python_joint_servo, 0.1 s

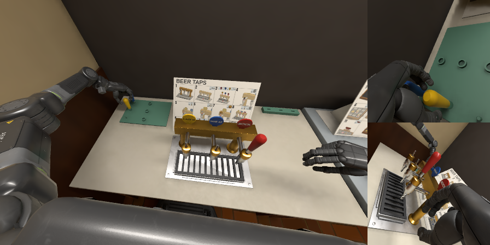R joints 107 114 -110 112 142 -72 -83, 252 -386 223, 14 38 -91, 31 86 40, 26, tips 15 26 124, 24 67 126, 7 68 126, -10 40 66, -21 39 60. L joints 75 50 -83 43 120 -57 -62, 595 433 98, 0 0 -100, -75 67 0, 46, tips 15 -17 125, 24 -78 125, 6 -77 125, -10 -41 66, -21 -39 60. Torso joints 316. Base. Head 7 52. Camera 77 9 619, 60 7 -80, 12 -99 0
right.servo_j([1.873, 1.998, -1.923, 1.954, 2.479, -1.260, -1.448])
right.gripper.move(0.026)
right.move_thumb(0.015, 0.026, 0.124)
right.move_index(0.024, 0.067, 0.126)
right.move_middle(0.007, 0.068, 0.126)
right.move_ring(-0.010, 0.040, 0.066)
right.move_little(-0.021, 0.039, 0.060)
left.servo_j([1.313, 0.866, -1.455, 0.752, 2.091, -0.992, -1.074])
left.gripper.move(0.046)
left.move_thumb(0.015, -0.017, 0.125)
left.move_index(0.024, -0.078, 0.125)
left.move_middle(0.006, -0.077, 0.125)
left.move_ring(-0.010, -0.041, 0.066)
left.move_little(-0.021, -0.039, 0.060)
torso.move(0.316)
base.move(0.000, 0.000, 0.000)
head.move(0.119, 0.902)

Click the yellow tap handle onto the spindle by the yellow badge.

right.move_thumb(0.015, 0.025, 0.124)
right.move_index(0.024, 0.066, 0.126)
left.servo_j([1.304, 0.860, -1.450, 0.741, 2.093, -0.989, -1.085])
left.move_thumb(0.015, -0.016, 0.125)
left.move_index(0.023, -0.078, 0.125)
left.move_ring(-0.009, -0.041, 0.066)
left.move_little(-0.021, -0.040, 0.060)
head.move(0.116, 0.902)
